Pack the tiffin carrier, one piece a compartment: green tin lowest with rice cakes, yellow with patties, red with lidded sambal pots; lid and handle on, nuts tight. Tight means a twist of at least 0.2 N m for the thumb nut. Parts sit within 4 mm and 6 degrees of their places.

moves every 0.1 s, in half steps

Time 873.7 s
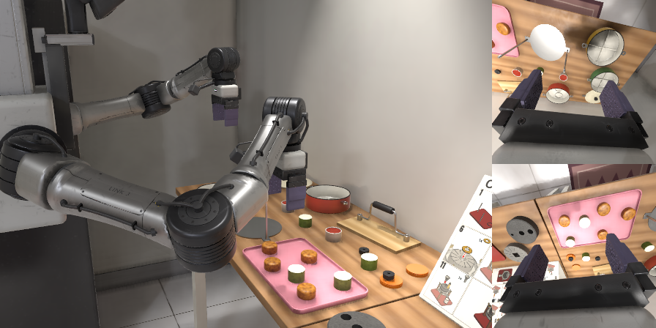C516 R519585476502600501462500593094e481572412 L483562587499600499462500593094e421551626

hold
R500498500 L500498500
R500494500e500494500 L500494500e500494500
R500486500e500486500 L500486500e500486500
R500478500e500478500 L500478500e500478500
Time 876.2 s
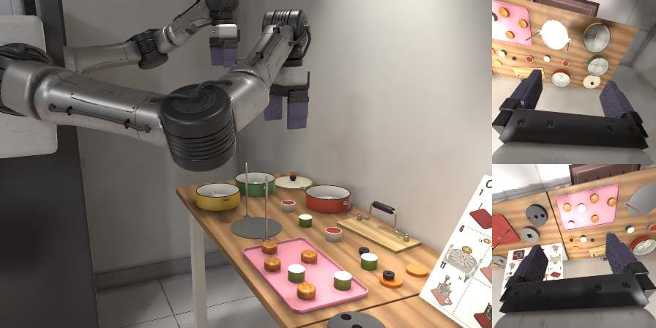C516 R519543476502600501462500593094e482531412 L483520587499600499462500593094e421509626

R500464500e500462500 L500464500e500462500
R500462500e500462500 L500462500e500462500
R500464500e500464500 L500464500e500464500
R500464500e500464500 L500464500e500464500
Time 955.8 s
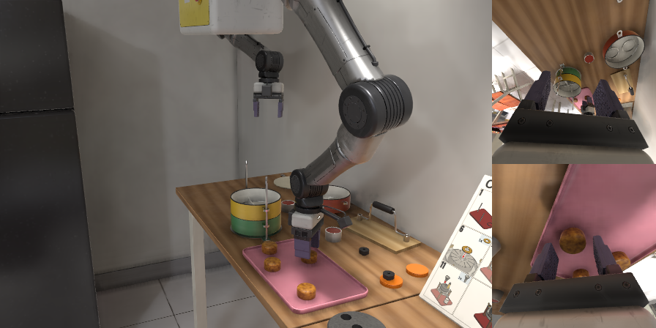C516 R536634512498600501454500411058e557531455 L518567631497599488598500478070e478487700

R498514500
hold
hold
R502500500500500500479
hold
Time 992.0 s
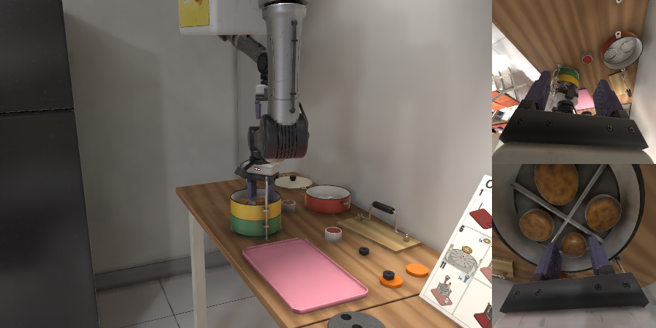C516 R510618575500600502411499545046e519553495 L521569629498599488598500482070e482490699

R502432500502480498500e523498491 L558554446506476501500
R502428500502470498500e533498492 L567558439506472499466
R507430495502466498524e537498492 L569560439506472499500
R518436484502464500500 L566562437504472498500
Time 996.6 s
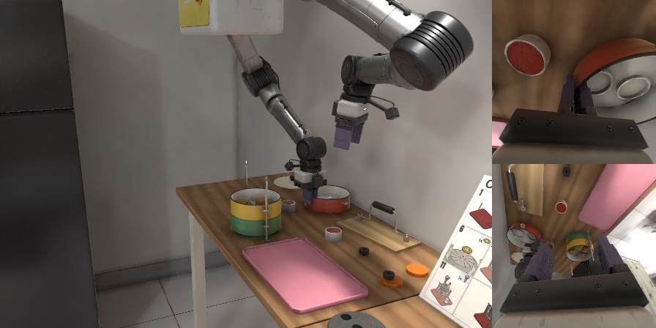C516 R561567528487599508448500415070e576507444 L551633601498600501589501546006e511536651

L496456500500504498500e505482531
L485436492500514498500
L472428481500522500500
L470440477500524500500
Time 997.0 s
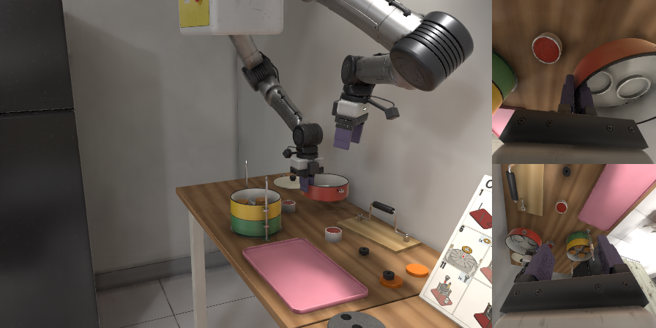C516 R561567528487599508448500415070e576507444 L547620598499600501593501537006e511532658

L478458481500518500500
L489480493500510500500
L496492498
hold
hold
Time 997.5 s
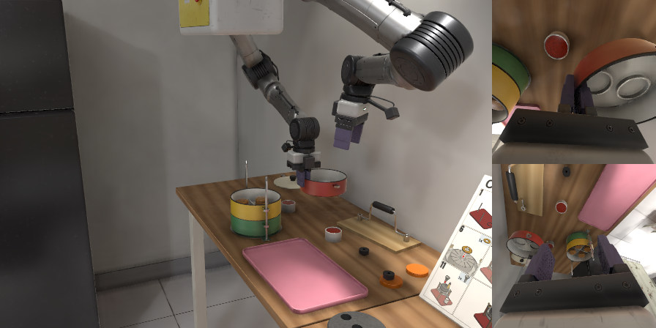C516 R561567528487599508448500415070e576507444 L545616596499600500595501531006e511531660

hold
L500474500
L496446498502500498500
L487420492
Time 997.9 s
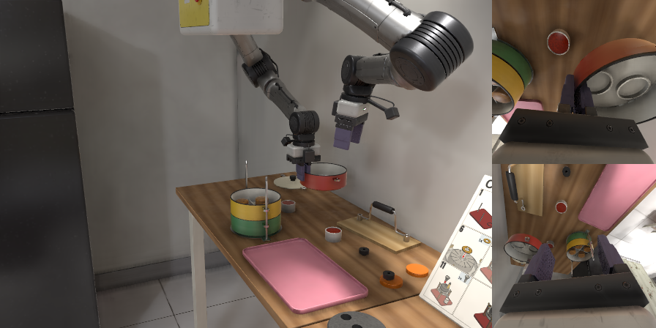C516 R561567528487599508448500415070e576507444 L545609596500600501595500531006e511529662

L472410483
L453412468e498486518
L440424457e497496506
L427440447
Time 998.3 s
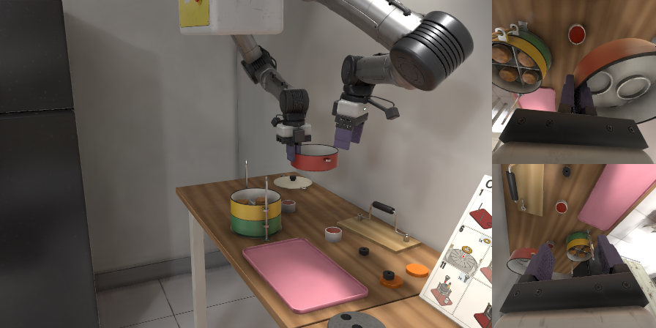C516 R561567528487599508448500415070e576507444 L534592589500600501595500531006e510527666

L420452443
L416458444
L416458446
R500500500 L416456444
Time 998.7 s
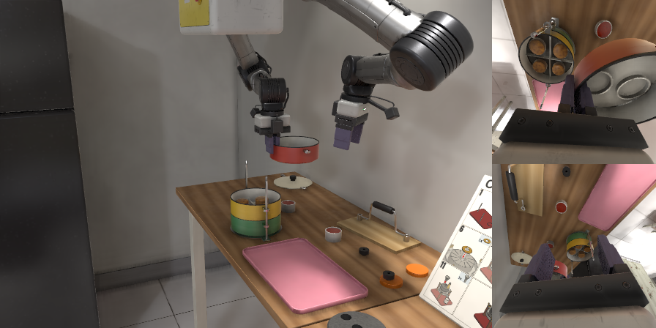C516 R561567528487599508448500415070e576507444 L517583578500600501595500531006e506532660

L418456442e487536452
L416458440e486538444
L416468442e479542437
L416496444e469542440
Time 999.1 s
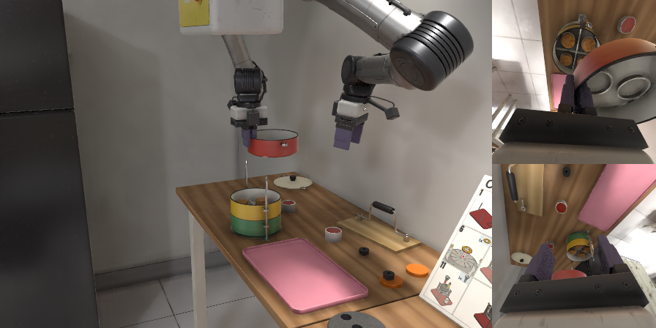C516 R561567528487599508448500415070e576507444 L500576567500600501595500531006e503540649

L421528449e464536448
L442558463
L467576476
L487570490
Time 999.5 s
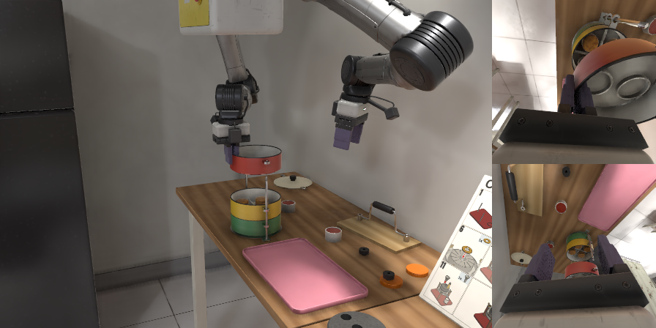C516 R561567528487599508448500415070e576507444 L489588560499600502595500531006e496546641

L496550498
L500526500
hold
hold
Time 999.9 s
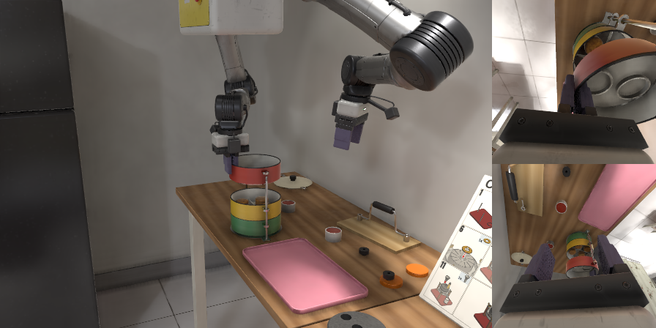C516 R561567528487599508448500415070e576507444 L489593559499600501595500531006e494546641

hold
L502504502
L504512504
L504516504
L504514502
